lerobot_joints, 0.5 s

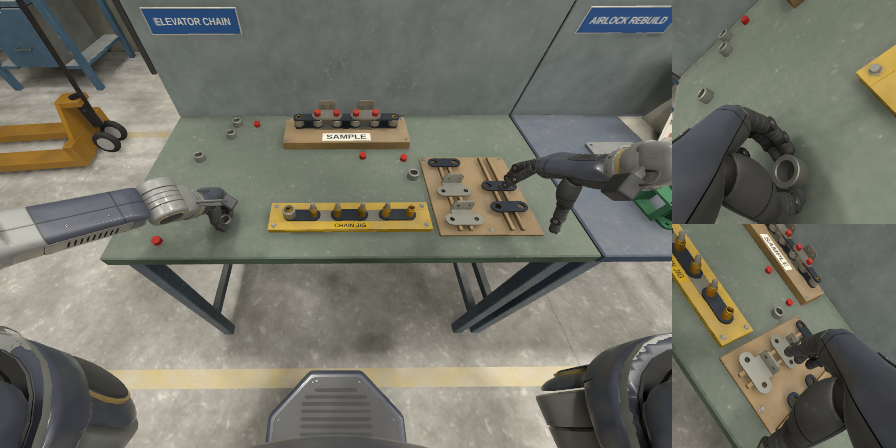R joints 85 68 -60 104 83 -87 -15, 431 -368 1042, 0 0 -100, 90 43 0, 96, tips 15 -12 123, 21 106 124, 4 106 125, -13 107 122, -28 104 102. L joints 62 90 -117 97 49 -38 63, 524 294 868, 0 0 -100, -100 -3 0, 35, tips 15 -22 124, 24 -70 125, 7 -72 125, -10 -41 66, -21 -39 60. Torso joints 583. Base. Head 0 54. Camera 106 0 1435, 58 0 -81, 0 -100 0
{"right_j1.pos": 84.5, "right_j2.pos": 68.0, "right_j3.pos": -59.8, "right_j4.pos": 103.9, "right_j5.pos": 82.9, "right_j6.pos": -87.0, "right_j7.pos": -14.5, "right_grip.pos": 100, "right_thumb_x.pos": 15.0, "right_thumb_y.pos": -12.0, "right_thumb_z.pos": 123.1, "right_index_x.pos": 21.1, "right_index_y.pos": 105.6, "right_index_z.pos": 124.2, "right_middle_x.pos": 4.0, "right_middle_y.pos": 106.3, "right_middle_z.pos": 125.3, "right_ring_x.pos": -12.5, "right_ring_y.pos": 106.7, "right_ring_z.pos": 121.6, "right_little_x.pos": -28.1, "right_little_y.pos": 104.4, "right_little_z.pos": 102.2, "left_j1.pos": 61.7, "left_j2.pos": 89.6, "left_j3.pos": -117.3, "left_j4.pos": 97.4, "left_j5.pos": 49.2, "left_j6.pos": -38.5, "left_j7.pos": 62.9, "left_grip.pos": 36, "left_thumb_x.pos": 15.0, "left_thumb_y.pos": -21.5, "left_thumb_z.pos": 124.1, "left_index_x.pos": 23.8, "left_index_y.pos": -70.5, "left_index_z.pos": 125.2, "left_middle_x.pos": 6.6, "left_middle_y.pos": -71.9, "left_middle_z.pos": 125.5, "left_ring_x.pos": -9.8, "left_ring_y.pos": -40.7, "left_ring_z.pos": 66.2, "left_little_x.pos": -21.2, "left_little_y.pos": -38.8, "left_little_z.pos": 59.6, "t1.pos": 583.4, "forward.pos": 0.0, "left.pos": 0.0, "turn_left.pos": 0.0, "pan.pos": 0.0, "tilt.pos": 54.3}

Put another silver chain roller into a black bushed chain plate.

{"right_j1.pos": 84.6, "right_j2.pos": 68.0, "right_j3.pos": -59.8, "right_j4.pos": 103.9, "right_j5.pos": 82.9, "right_j6.pos": -87.0, "right_j7.pos": -14.6, "right_grip.pos": 100, "right_thumb_x.pos": 14.9, "right_thumb_y.pos": -12.0, "right_thumb_z.pos": 123.1, "right_index_x.pos": 21.1, "right_index_y.pos": 105.6, "right_index_z.pos": 124.2, "right_middle_x.pos": 3.9, "right_middle_y.pos": 106.3, "right_middle_z.pos": 125.3, "right_ring_x.pos": -12.6, "right_ring_y.pos": 106.7, "right_ring_z.pos": 121.6, "right_little_x.pos": -28.2, "right_little_y.pos": 104.3, "right_little_z.pos": 102.2, "left_j1.pos": 61.7, "left_j2.pos": 89.6, "left_j3.pos": -117.3, "left_j4.pos": 97.4, "left_j5.pos": 49.2, "left_j6.pos": -38.5, "left_j7.pos": 62.9, "left_grip.pos": 15, "left_thumb_x.pos": 15.0, "left_thumb_y.pos": -27.2, "left_thumb_z.pos": 123.3, "left_index_x.pos": 23.0, "left_index_y.pos": -65.6, "left_index_z.pos": 124.4, "left_middle_x.pos": 6.6, "left_middle_y.pos": -65.4, "left_middle_z.pos": 124.5, "left_ring_x.pos": -9.9, "left_ring_y.pos": -40.7, "left_ring_z.pos": 66.4, "left_little_x.pos": -21.0, "left_little_y.pos": -38.6, "left_little_z.pos": 58.9, "t1.pos": 583.4, "forward.pos": 0.1, "left.pos": 0.1, "turn_left.pos": 0.0, "pan.pos": 0.0, "tilt.pos": 54.3}
